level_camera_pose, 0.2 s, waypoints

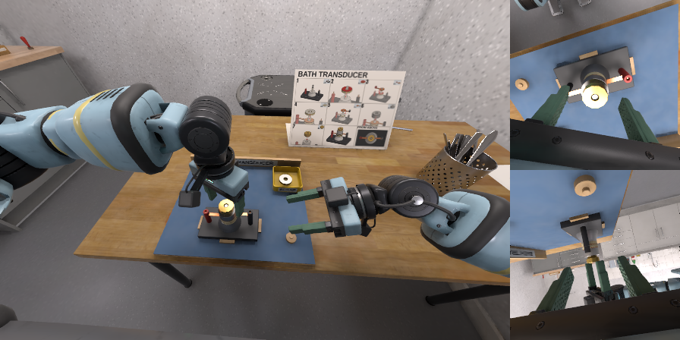R 87 348 196, -90 42 6, -6 0 -100, 66. L -71 349 224, 0 100 0, -84 0 54, 73. Base. Camera 474, 0 72 69, 100 0 0
R522587299410542506494500400066 L482587306500600500416500554073 B500500500

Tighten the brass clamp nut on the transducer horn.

R522587299409542506494500400066 L481579306500600500416500554081
